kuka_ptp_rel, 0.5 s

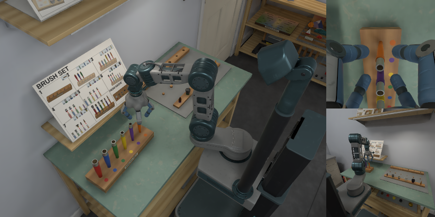R joints -25 5 -1 113 0 67 -118, 506 174 178, 1 0 -100, -74 67 -1, 58, tips 0 -39 157, 39 0 157, 0 39 157, -38 0 157. Torso joints 593. Base. Camera -86 751 1184, 39 -52 -76, -80 -60 0

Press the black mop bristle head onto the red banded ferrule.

PTP_REL {A1 0.27, A2 -0.28, A3 -0.94, A4 -2.68, A5 0.05, A6 3.61, A7 -0.05}
